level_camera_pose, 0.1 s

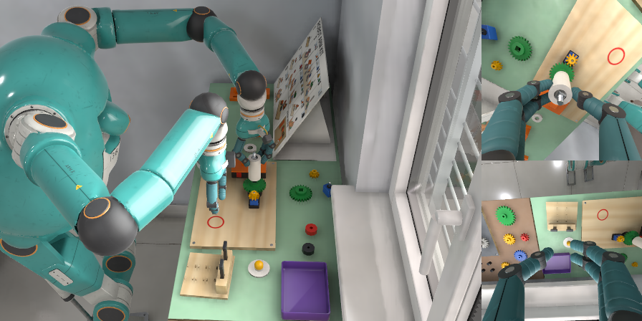R -76 851 875, 0 100 0, 7 0 100, 25, tips 0 -21 145, 12 21 146, -12 21 146. L 10 976 1158, 1 100 1, -89 2 -45, 25, tips 0 21 145, 12 -21 146, -12 -20 146. Base. Camera 1114, -2 65 76, 100 3 0
R481713469500600500507500600025t500500500i500500500m500500500 L502744540501600501411502455025t500500500i500500500m500500500 B500500500

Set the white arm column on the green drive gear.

L502747540502600501411502455010t500487495i500510497m500511497
